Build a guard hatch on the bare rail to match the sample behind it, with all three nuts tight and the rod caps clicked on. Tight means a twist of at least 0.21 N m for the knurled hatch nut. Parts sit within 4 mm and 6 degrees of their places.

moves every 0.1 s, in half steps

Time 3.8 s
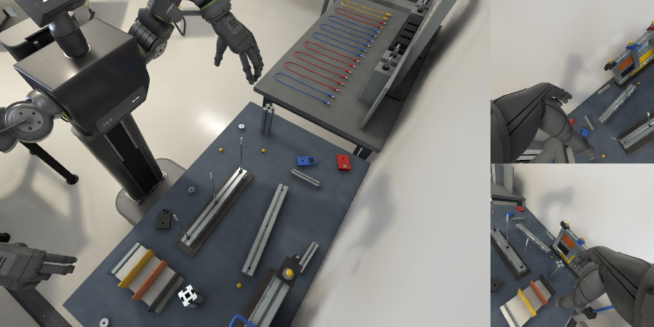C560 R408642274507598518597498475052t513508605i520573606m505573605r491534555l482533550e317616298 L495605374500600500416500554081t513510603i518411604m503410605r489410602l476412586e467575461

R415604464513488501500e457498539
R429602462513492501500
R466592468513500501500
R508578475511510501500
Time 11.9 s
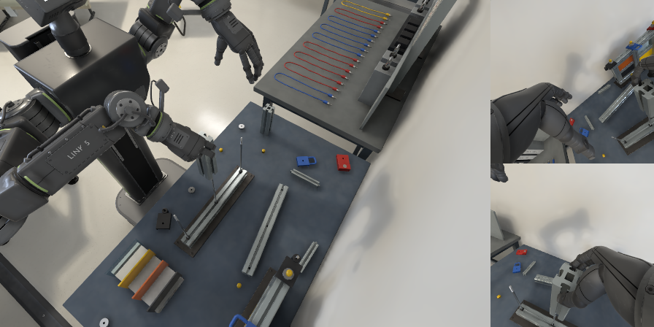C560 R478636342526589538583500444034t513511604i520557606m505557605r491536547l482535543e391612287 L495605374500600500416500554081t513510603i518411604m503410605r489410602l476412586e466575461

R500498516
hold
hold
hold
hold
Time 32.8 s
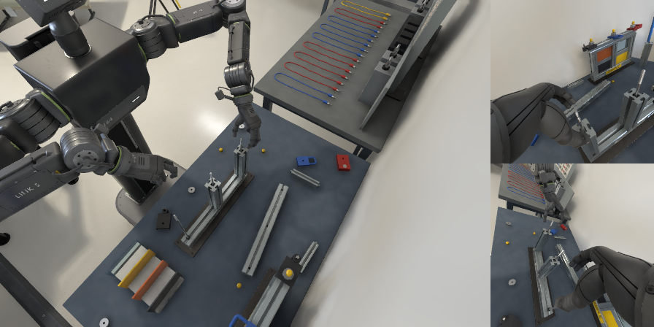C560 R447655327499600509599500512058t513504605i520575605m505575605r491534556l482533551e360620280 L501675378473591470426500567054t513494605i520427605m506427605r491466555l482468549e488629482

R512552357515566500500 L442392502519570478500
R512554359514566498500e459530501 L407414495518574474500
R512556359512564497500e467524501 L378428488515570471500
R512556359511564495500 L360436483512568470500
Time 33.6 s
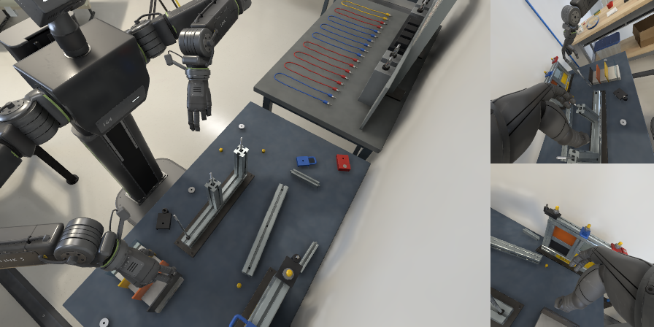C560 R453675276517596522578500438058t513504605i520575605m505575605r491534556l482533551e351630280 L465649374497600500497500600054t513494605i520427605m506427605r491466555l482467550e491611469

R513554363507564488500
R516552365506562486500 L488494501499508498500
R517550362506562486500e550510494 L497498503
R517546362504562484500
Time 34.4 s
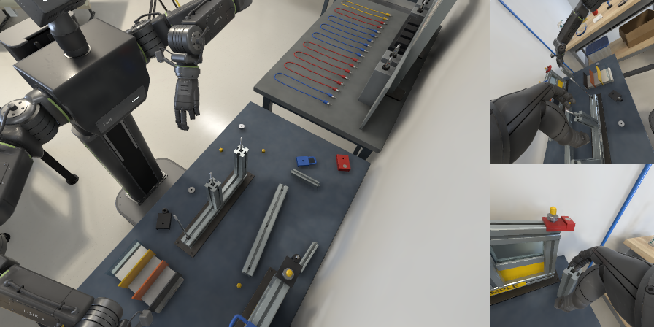C560 R459693226544589507515501401058t513504605i520575605m505575605r491534556l482533551e370637279 L460647373500600500506500600054t513494605i520427605m506427605r491466555l482467550e491609466

R512540418499538488500
R509528450498524492500
R504516478
R503502495498506499500
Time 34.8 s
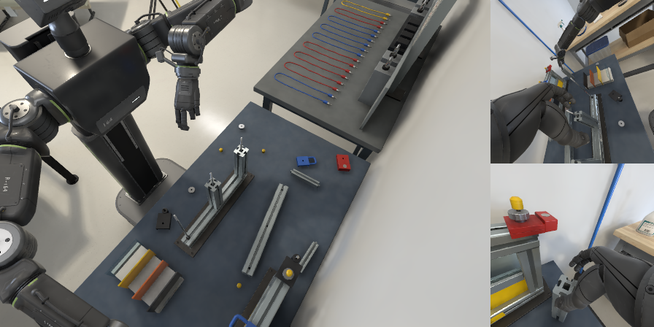C560 R461699214550587499497501400058t513504605i520575605m505575605r491534556l482533551e380642281 L461647373500600500506500600054t513494605i520427605m506427605r491466555l482467550e491609466

hold
hold
hold
hold
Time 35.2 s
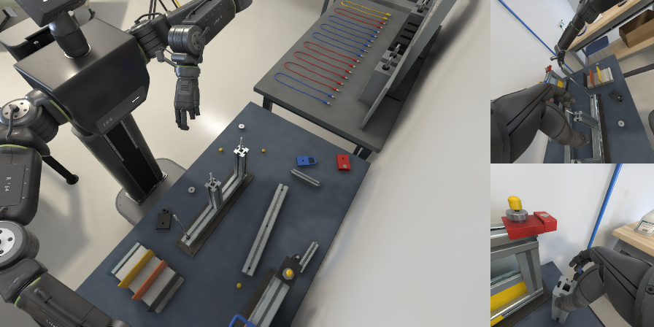C560 R462699213550587498496500400058t513504605i520575605m505575605r491534556l482533551e381642281 L460647373500600500506500600054t513494605i520427605m506427605r491466555l482467550e491609466

R499498502
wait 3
R499498504
R502496506
hold
hold
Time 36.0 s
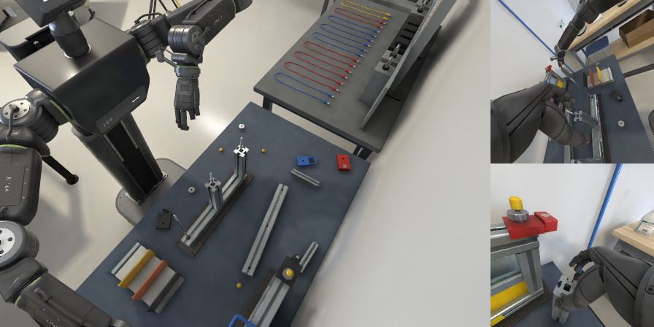C560 R462699214550587498496500400058t513504605i520575605m505575605r491534556l482533551e381642281 L460647373500600500506500600054t513494605i520427605m506427605r491466555l482467550e491609466

hold
R499510504
R500522506
R499534504
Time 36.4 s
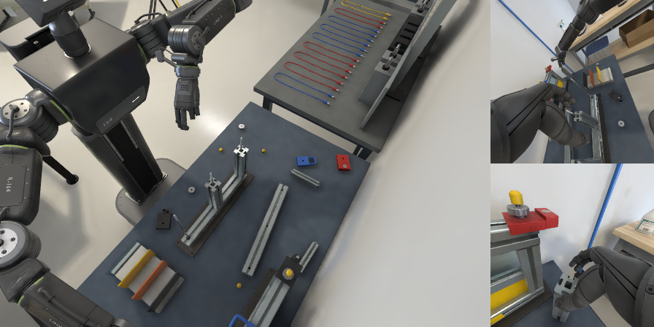C560 R462702214550587498496500400058t513504605i520575605m505575605r491534556l482533551e381643281 L460647373500600500506500600054t513494605i520427605m506427605r491466555l482467550e491609466

R499538504
R499542502
R499538502e519516509
R499526502
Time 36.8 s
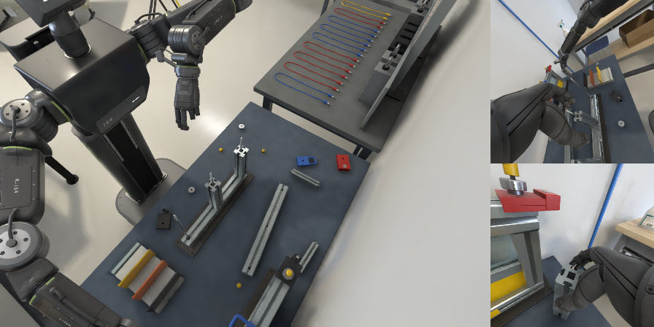C560 R462709214550587498496500400058t513504605i520575605m505575605r491534556l482533551e384647282 L460647373500600500506500600054t513494605i520427605m506427605r491466555l482467550e491609466

hold
hold
hold
Rt500502500i500496500m500497500
Rt500504500i500494500m500495500
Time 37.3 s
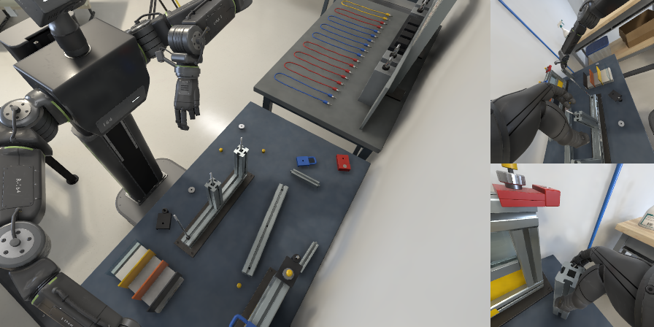C560 R462710214550587498496500400056t513505605i520573605m505573605r491534556l482533551e385647282 L460647373500600500506500600054t513494605i520427605m506427605r491466555l482467550e491609466

Rt500504500m500495500
Rt500504500i500495500m500495500
Rt500504500i500495500m500495500
Rt500504500i500495500m500495500
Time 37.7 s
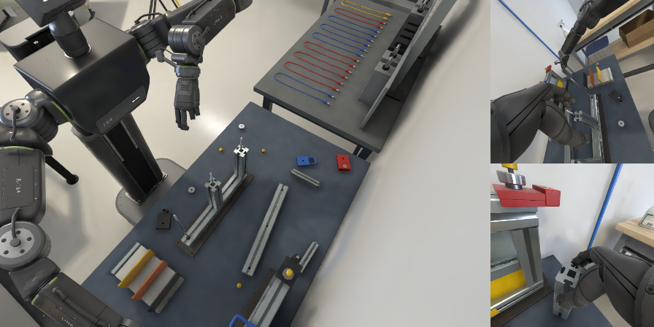C560 R462710214550587498496500400045t513510605i520566605m505567605r491534556l482533551e385647282 L460647373500600500506500600054t513494605i520427605m506427605r491466555l482467550e491609466

Rt500504500i500495500m500495500
Rt500504500i500495500m500495500
Rt500504500i500495500m500495500
Rt499500500i500501500m500495500
Rt500505499i500499500m500498499l500500499
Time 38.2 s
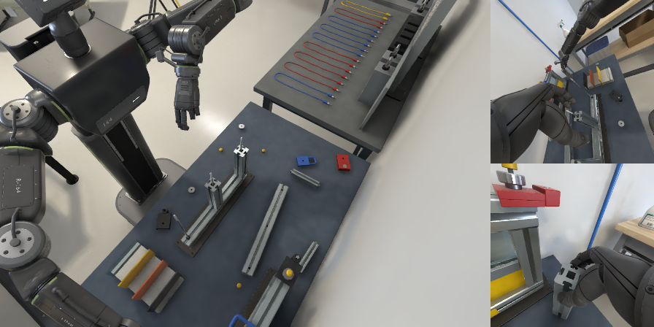C560 R462710214550587498496500400038t513512605i520562605m505562606r491534556l482533551e385647282 L460647373500600500506500600054t513494605i520427605m506427605r491466555l482467550e491609466

Rt501512498i499496499m500496498r500500498l500500498
Rt502519496i499492498m500493497l501500498
Ri499491498m500492497r500500497l501500498
R499494504t501518497i499490499m499490498l501500498
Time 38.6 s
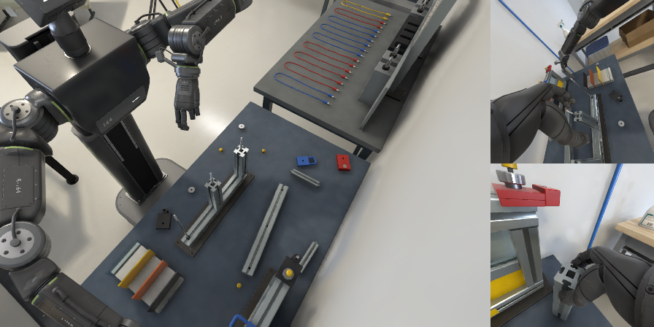C560 R462710214550587498496500400034t513515604i520562605m506562605r491534554l482533549e385647282 L460647373500600500506500600054t513494605i520427605m506427605r491466555l482467550e491609466

R498480507500498500500t501517497r500500498
R498462515500496500500i499490498r500500498l500500498
R496440538500488500500m500491497r500500498l500500498
R494426566500480500500
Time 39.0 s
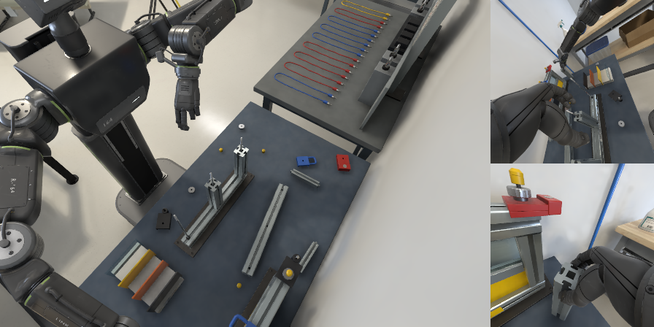C560 R462705216550587499499500400034t512515604i519561605m505561605r492534551l482533546e380644281 L461647373500600500506500600054t513494605i520427605m506427605r491466555l482467550e491609466

R491414594500472500500t502518496i500491498r500500498l500500498
R492410610500468500500
R492408619501464502500e426458496 Le501502496
R494408618501462502500r500501498l500501499e434464500
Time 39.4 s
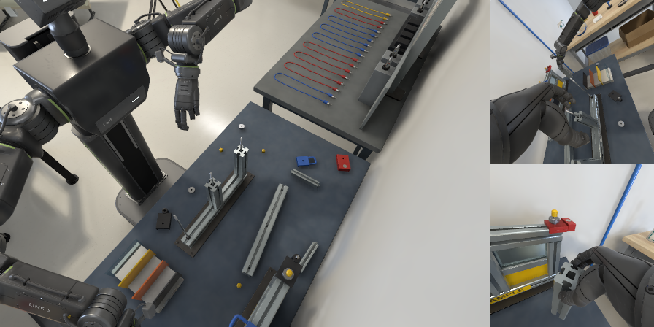C560 R461690234549587507517499401034t512515604i520561605m505561605r492534550l482533544e365636279 L460647373500600500506500600054t513494605i520427605m506427605r491466555l482467550e491609466

R494406618502462501500e443466504
R495404616502462501500e454470505
R495400614502464501500
R494398612501464502500
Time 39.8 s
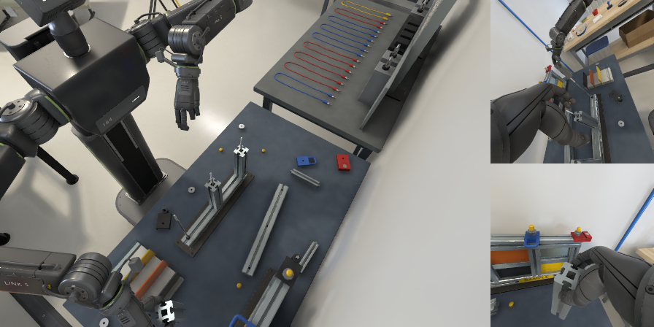C560 R460673255545587518538499408034t512515604i520561605m505561605r492535548l482534544e356631279 L460647373500600500506500600054t513494605i520427605m506427605r491466555l482467550e491609466

R494396612501464502500t503518496r500501499l500501499
R496398611501464502500
R494398612501464502500
R493400614501462502500
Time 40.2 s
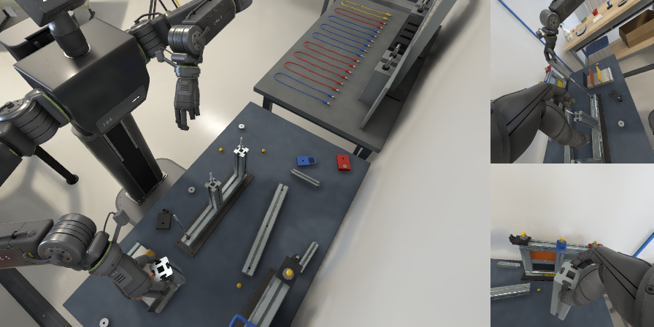C560 R459656274539588526557499418034t513515604i520561605m505561605r492535547l482535543e352627280 L460647373500600500506500600054t513494605i520427605m506427605r491466555l482467550e491609466

R492406619501462502500e507466504
R490412621501462502500
R488424622501462502500
R489436617501464502500
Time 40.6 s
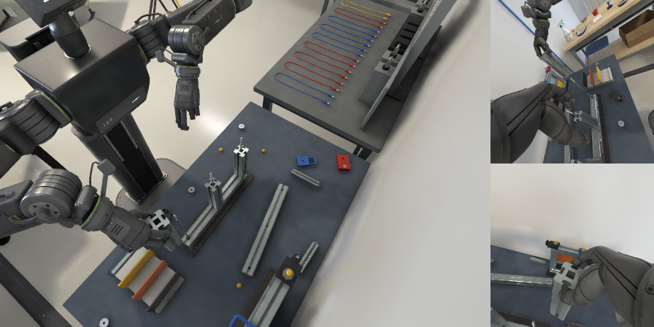C560 R457640296532589534574500433034t513515604i520561605m505561605r492535547l482535543e354621281 L460647374500600500506500600054t513494605i520427605m506427605r491466555l482467550e491609466

R490462596501470502500
R491482571501478502500
R495496541
R497498519502494499500
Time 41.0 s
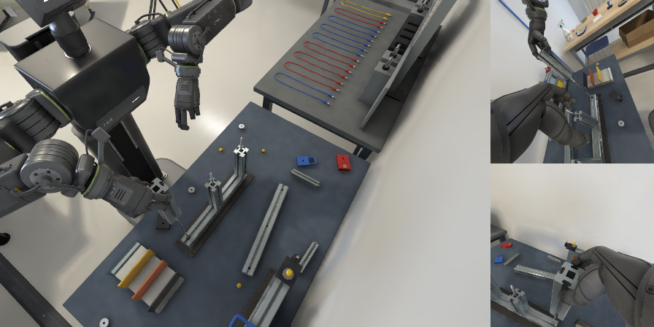C560 R455636309525589538583500444034t513515604i520561605m505561605r492535547l482535543e356618281 L461647374500600500506500600054t513494605i520427605m506427605r491466555l482467550e491609466

hold
hold
hold
hold
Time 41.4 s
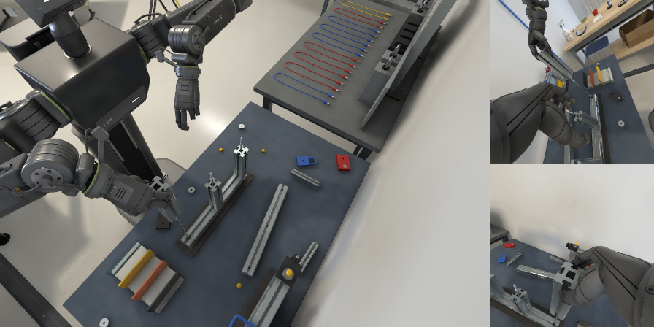C560 R456636310525589539583500445034t513515604i520561605m505561605r492535547l482535543e356619281 L460647374500600500506500600054t513494605i520427605m506427605r491466555l482467550e491609466

hold
R500502500499494498500
R501504498499488498500
R501508498501488498500
R500508500t501518496r500501500
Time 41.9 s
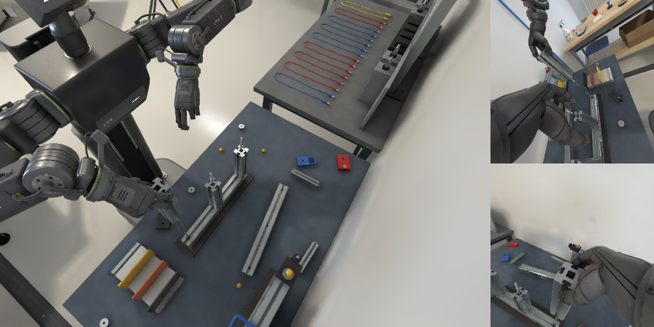C560 R456637310524588540586500449034t513515604i520561605m505561605r492535547l482535543e356620281 L460647374500600500506500600054t513494605i520427605m506427605r491466555l482467550e491609466

R498512501
R499514502
R499518502
R499522502
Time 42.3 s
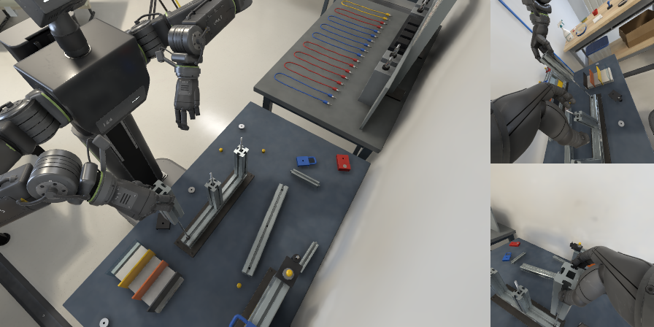C560 R456640309524588541587499450034t513515604i520561605m505561605r492536547l482535543e355621281 L460647374500600500506500600054t513494605i520427605m506427605r491466555l482467550e491609466

R499516502
hold
hold
hold
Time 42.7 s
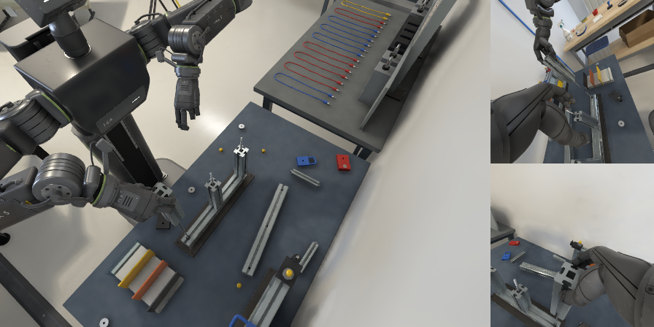C560 R456642309524588541587500450034t513515604i520561605m505561605r492536547l482535543e355622281 L460647373500600500506500600054t513494605i520427605m506427605r491466555l482467550e491609466

R499518502
R499542502e496508499
R496570501e489516499
R498586501
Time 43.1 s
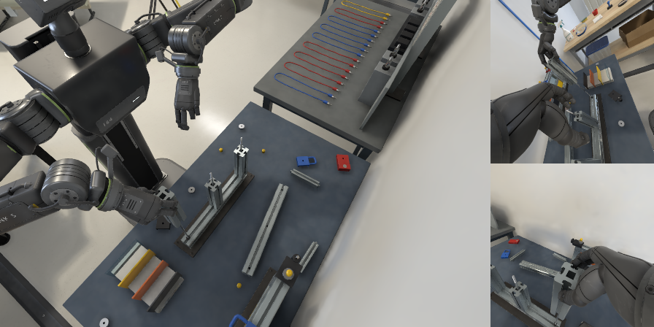C560 R456649310524588541587500450034t513515604i520561605m505561605r492536547l482535543e354623280 L461647374500600500506500600054t513494605i520427605m506427605r491466555l482467550e491609466

R498602501
R499612502
R497618503
R496618501
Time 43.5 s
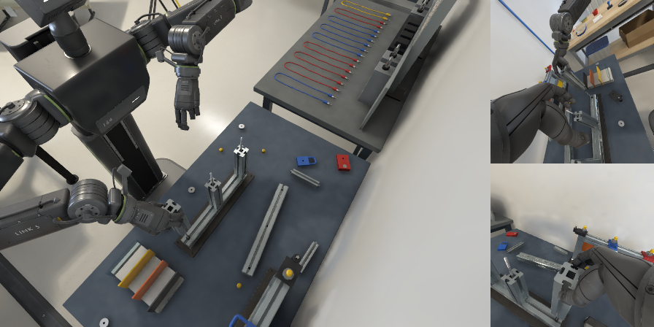C560 R456669309524588541587500450034t513515604i520561605m505561605r492536547l482535543e353630280 L461647373500600500506500600054t513494605i520427605m506427605r491466555l482467550e491609466

R496610501
R496600501498500501500e514526498
R499582502
R499560502
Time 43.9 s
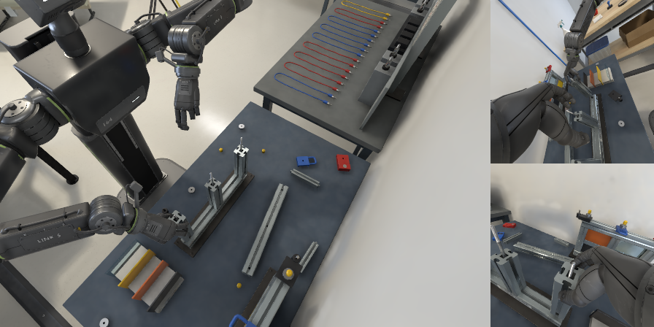C560 R456688309524588541587500450034t513515604i520561605m505561605r492536547l482535543e355635279 L460647373500600500506500600054t513494605i520427605m506427605r491466555l482467550e491609466

R499540502
R499526502
R498518501
R498518501
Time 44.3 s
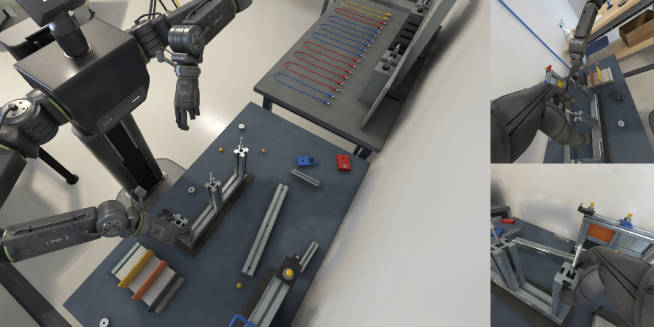C560 R456694309524588541587500450034t513515604i520561605m505561605r492536547l482535543e356638279 L460647374500600500506500600054t513494605i520427605m506427605r491466555l482467550e491609466

R498520501
R499520502
R499514502
hold
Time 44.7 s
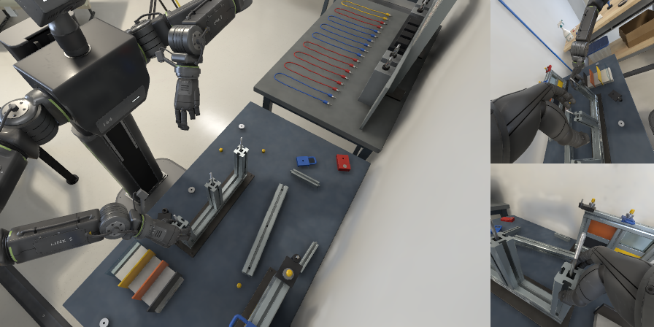C560 R456698309524588541587500450034t513515604i520561605m505561605r492536547l482535543e356639279 L461647373500600500506500600054t513494605i520427605m506427605r491466555l482467550e491609466

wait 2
Rt501509499i499495500m500496499
Rt501500500i500499500m500499500
Rt500499500i500501500m500501500
Rt500498500i500501500m500501500
Rt500499500i500502500m500502500
Rt500498500i500503500m500503500
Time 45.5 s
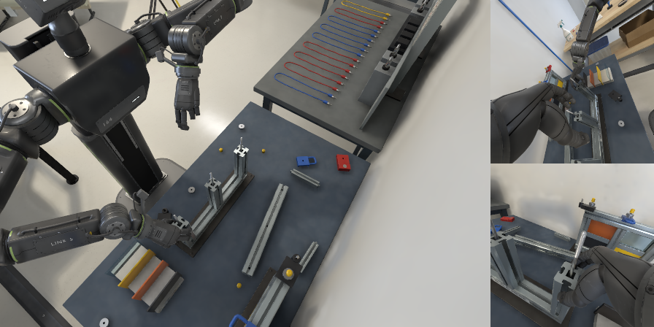C560 R456698309524588540587500450038t513513605i520563606m506563606r492536547l482535543e356639279 L460647374500600500506500600054t513494605i520427605m506427605r491466555l482467550e491609466

Rt500492500i500509500m500509500r500498502l500499503
Rm500509500r500499503
Rt500495500r500498506l501498505
hold
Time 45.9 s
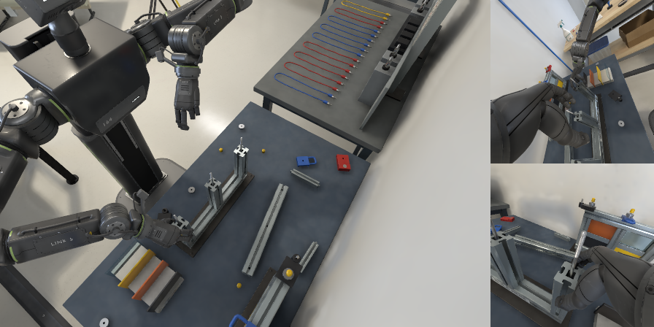C560 R456698309524588540587500450054t513506605i520572606m506572606r492534552l482533547e356639279 L460647374500600500506500600054t513494605i520427605m506427605r491466555l482467550e491609466

Rr500500503l500500502
Rr500500502l500500501
R498490501l500500501
R498476499r500500502
R488476487496502501500l500500501
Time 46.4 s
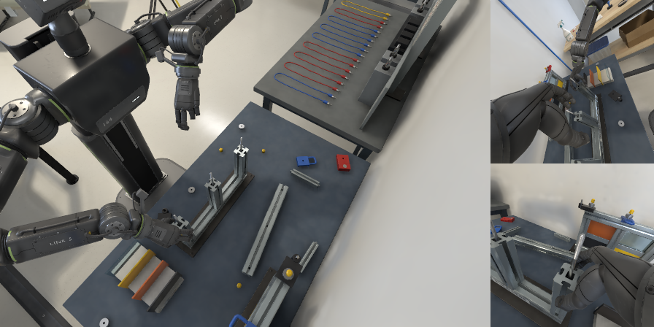C560 R456697309524588541587500450054t513506605i520572606m506572606r492534554l482533549e356639279 L460647374500600500506500600054t513494605i520427605m506427605r491466555l482467550e491609466

R476490465491506505500r500500501l500500501
R455516442484510509500
R433538423477514515500
R410554424470510519500
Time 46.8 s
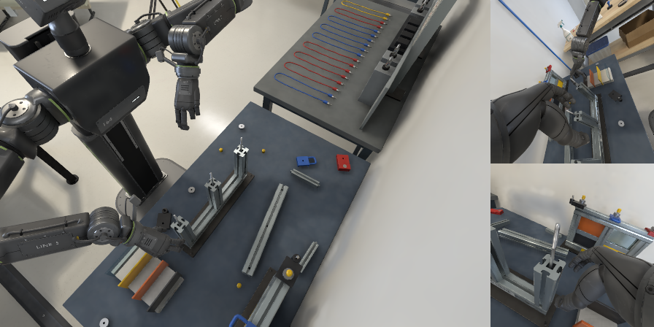C560 R449699300521592531584499446054t513506605i520572606m506572606r492534555l482533550e349638280 L461647374500600500506500600054t513494605i520427605m506427605r491466555l482467550e491609466

R391556439464504520500
R379558453463498523500
R378560459463498525500
R397562465470498525500
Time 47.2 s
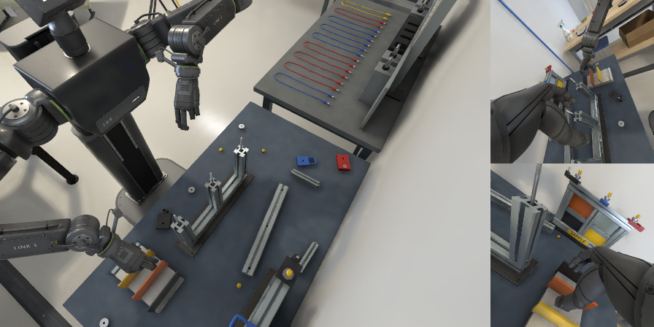C560 R428709288509599510583498445054t513506605i520572606m506572606r492534555l482533550e335639285 L460647374500600500506500600054t513494605i520427605m506427605r491466555l482467550e491609466

R428558472478500519500
R458544483487500512500
hold
hold
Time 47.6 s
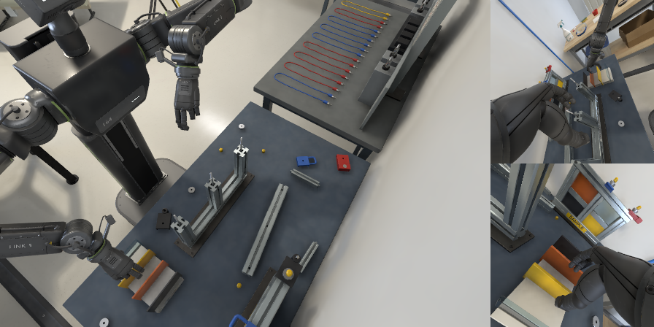C560 R418718284500600500584500445054t513506605i520572606m506572606r492534555l482533550e331640287 L461647373500600500506500600054t513494605i520427605m506427605r491466555l482467550e491609466

hold
R499498502
hold
hold
hold
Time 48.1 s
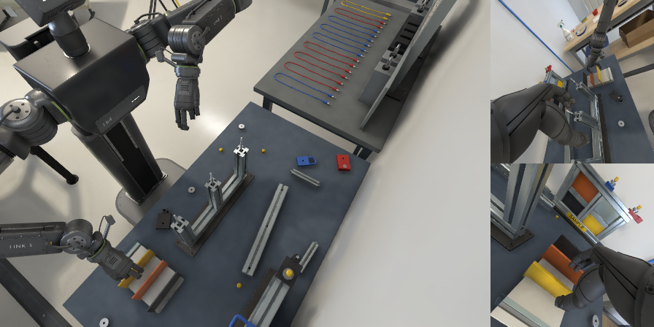C560 R418718284500600500584500445054t513506605i520572606m506572606r492534555l482533550e331640287 L460647373500600500506500600054t513494605i520427605m506427605r491466555l482467550e491609466

R499508502t499506500i500495500m500494500
R499520502t499511500i500490500m500489500
R499530502t500512500i500489500m500488500
R499534502t500511500i500488500m500488500
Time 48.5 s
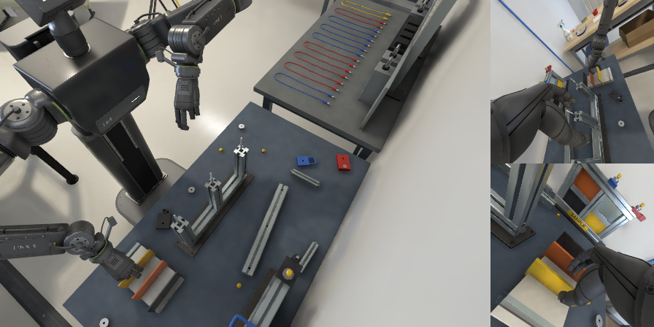C560 R418722284500600500584500445034t513516605i520562606m506562606r492534555l482533550e333640286 L460647373500600500506500600054t513494605i520427605m506427605r491466555l482467550e491609466

R501536502t500509500i500494500m500494500
R499534502t500503500i500495500m500496500
R499522502t500503500
Rt500503499i500496499m500496499r500500499
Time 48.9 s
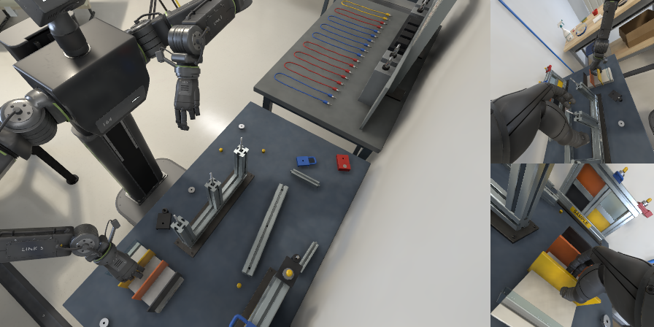C560 R418728284500600500584500445022t513521605i520556606m506556606r492534555l482533550e336642285 L460647373500600500506500600054t513494605i520427605m506427605r491466555l482467550e491609466

Rt500502500i500499500m500499500r499500500
hold
Ri500501500m500501500r500500501
Rt500504500i499498500m499498500
Rm499496499
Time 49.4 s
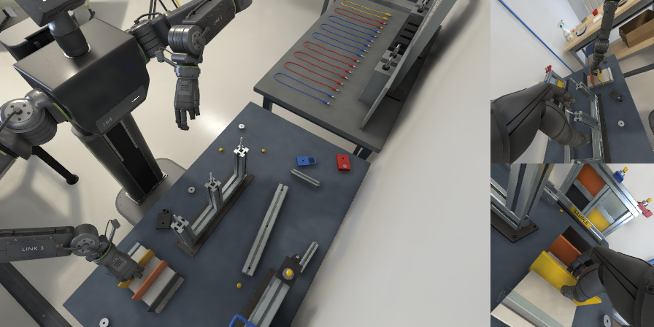C560 R418728284500600500584500445018t513525605i520555605m505554605r492534556l482533550e336642285 L460647373500600500506500600054t513494605i520427605m506427605r491466555l482467550e491609466

Rt500504500
Rt500504500i499497500m499496499
Rt500504500m499497499
Rt501505499i499497499m499497498
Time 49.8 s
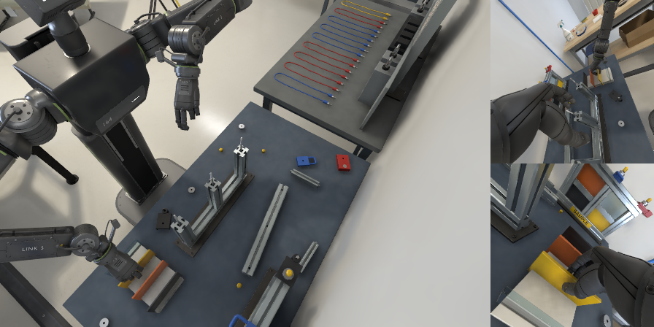C560 R418728284500600500584500445009t513529605i519552606m504550604r492534556l482533550e336642285 L460647373500600500506500600054t513494605i520427605m506427605r491466555l482467550e491609466

Rt501505499i499496499m499497499
Rt501505499m500497499
Rt500504499i500497499
Rt500505499i500497499m500497499
Rt500505499i500496499
hold
Rm500497499
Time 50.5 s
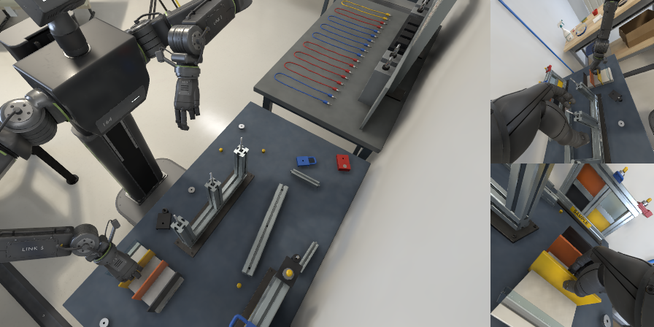C560 R418728284500600500584500445003t513532604i518548605m503548604r492534556l482533550e336642285 L460647373500600500506500600054t513494605i520427605m506427605r491466555l482467550e491609466

Rm501497498
R501496502t500506498
R501482502
R501464502
R501446502500498500500
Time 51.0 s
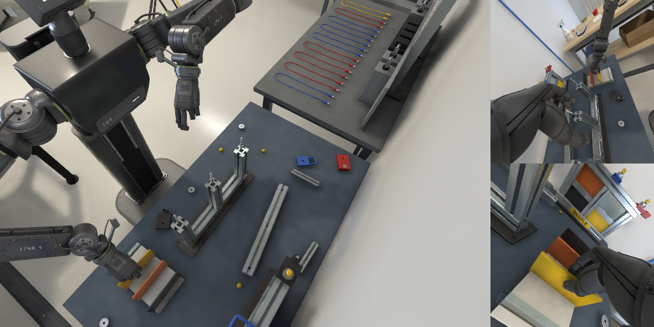C560 R418725284500600500584500445003t513532604i518548605m504548603r492534556l482533550e335642285 L460647373500600500506500600054t513494605i520427605m506427605r491466555l482467550e491609466

R503432503
R512408505500496500500
R524384510500494500500
R534366517500492500500
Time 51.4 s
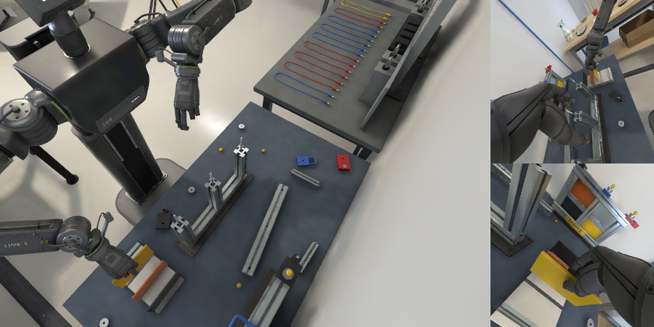C560 R420710285500600500585500447003t513532604i518548605m504547603r492534556l482533550e330638287 L460647373500600500506500600054t513494605i520427605m506427605r491466555l482467550e491609466

R544358529500490500500
R552362546500490500500
R560372564502492499500e563474472 Le499500498
R567392585
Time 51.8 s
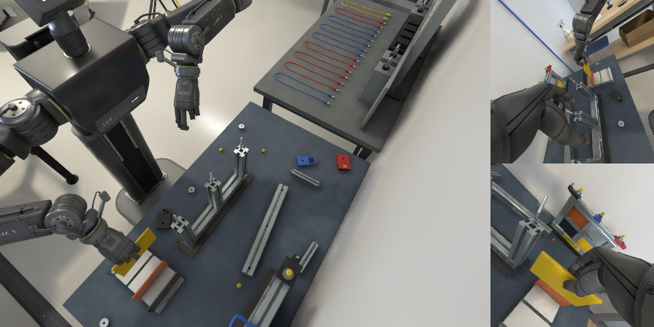C560 R429685292500600500587500452003t513532604i518548605m504547603r492534556l482533550e335636285 L460647373500600500506500600054t513494605i520427605m506427605r491466555l482467550e491609466

R573412604500496500500
R577438620e648448471
R580456629500502500500e668428486
R586474628500506500500e679402508
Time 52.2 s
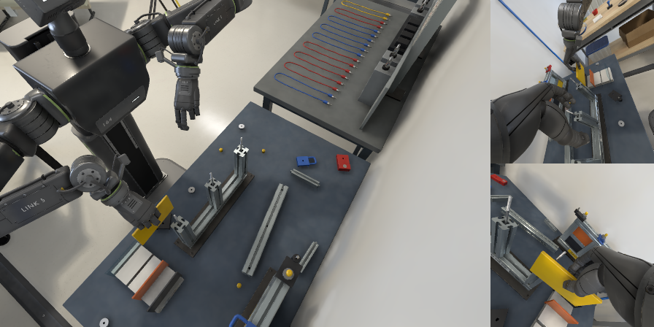C560 R443672312500600500588500453003t513532604i518548605m504547603r492534556l482533550e359626279 L460647373500600500506500600054t513494605i520427605m506427605r491466555l482467550e491609466

R589484616500508500500e679388539
R590492585500508500500e651394555
R587496550500510500500e616416559
R571508515e575448545
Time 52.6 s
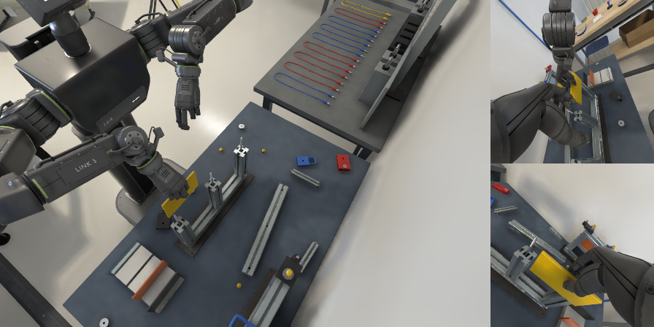C560 R459671328499600500585501448003t513532604i518548605m504547603r492534556l482533550e387607287 L461647374500600500506500600054t513494605i520427605m506427605r491466555l482467550e491609466

R552516494499506498500e547482526
R528516488e521500509
hold
hold
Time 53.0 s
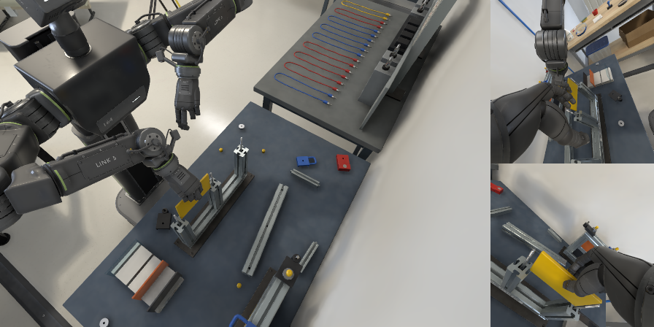C560 R466673327499600500584500445003t513532604i518548605m504547603r492534556l482533550e394605291 L461647374500600500506500600054t513494605i520427605m506427605r491466555l482467550e491609466

hold
hold
R498498501
hold
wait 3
